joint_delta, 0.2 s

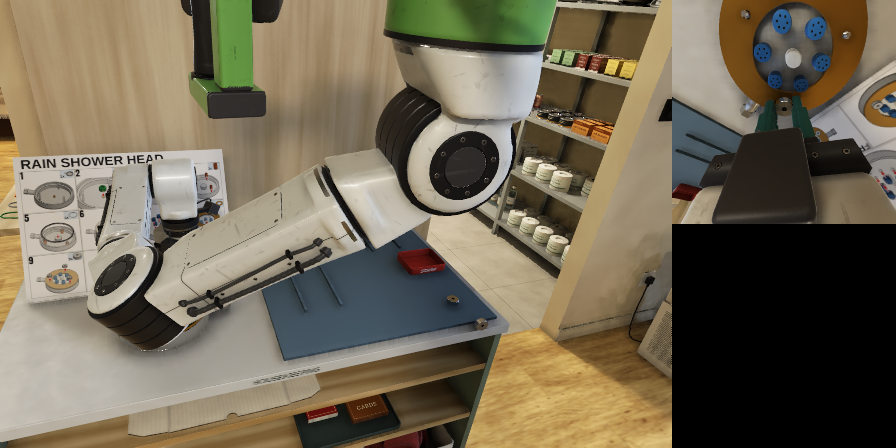R joints -74 56 81 86 -56 -95 -146, 775 212 919, 0 0 -100, 66 75 0, 24. Torso joints 533. Base. Camera -5 287 1463, 78 -41 -47, -43 -90 7

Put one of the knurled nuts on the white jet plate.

R500496502495505505503491 B500500500
